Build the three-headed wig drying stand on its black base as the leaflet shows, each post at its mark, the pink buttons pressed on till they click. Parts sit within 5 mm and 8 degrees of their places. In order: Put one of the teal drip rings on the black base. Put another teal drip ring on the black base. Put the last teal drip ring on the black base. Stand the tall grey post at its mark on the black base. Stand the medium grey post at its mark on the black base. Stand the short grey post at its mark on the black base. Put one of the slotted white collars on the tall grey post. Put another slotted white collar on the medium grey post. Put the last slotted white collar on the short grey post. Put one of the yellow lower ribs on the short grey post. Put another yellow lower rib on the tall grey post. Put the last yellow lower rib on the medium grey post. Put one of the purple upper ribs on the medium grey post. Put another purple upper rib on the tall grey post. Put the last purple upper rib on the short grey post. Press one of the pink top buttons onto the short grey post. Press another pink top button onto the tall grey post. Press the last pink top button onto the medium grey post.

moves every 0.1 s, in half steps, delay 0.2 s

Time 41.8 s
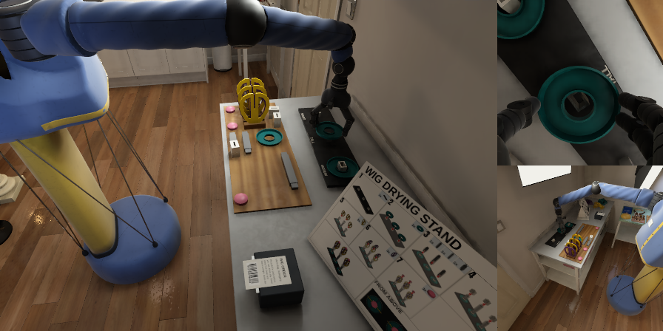C544 R584673487499600500418499557106t500433677i515561678m485562678e494553433

hold
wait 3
R496496499
hold
R496496499
hold
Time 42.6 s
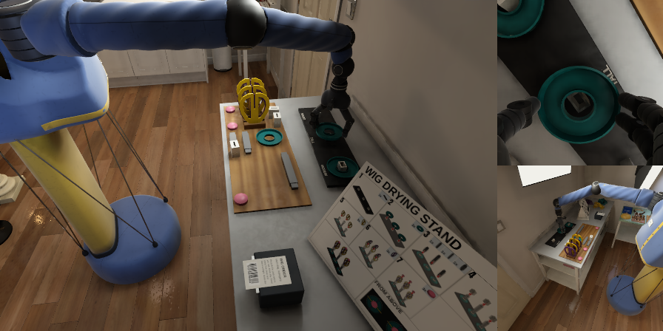C544 R584674487499600500418499557106t500433677i515561678m485562678e494553433

hold
hold
R499502503
R499508504497500499500
R499510504
R499506503
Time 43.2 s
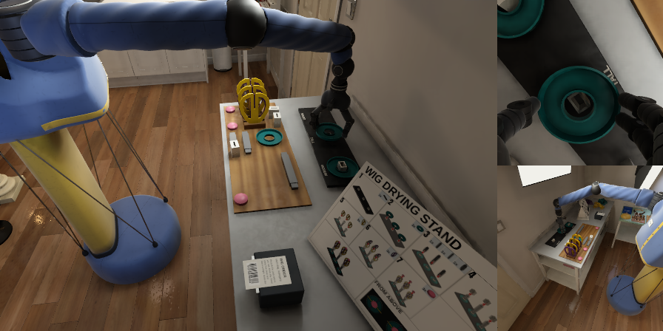C544 R584674487499600500418499557106t500433677i515561678m485562678e494554433

R496506499
R496506499
R496512501
R497514503
R498516501
